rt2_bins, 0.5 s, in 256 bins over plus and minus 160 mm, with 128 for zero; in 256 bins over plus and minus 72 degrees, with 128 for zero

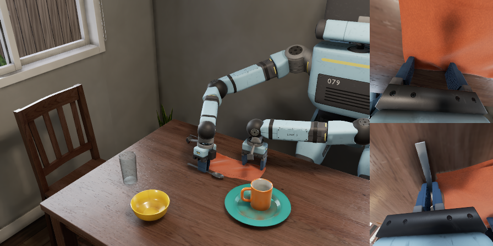R 718 -393 16, 16 0 -99, -99 5 -16, 9. L 568 -233 14, 0 0 -100, 10 -99 0, 70. Camera 1816 351 939, -70 -53 -47, -59 81 -3

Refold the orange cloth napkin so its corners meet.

0 129 122 129 128 128 128 254 128 128 128 128 128 128 66
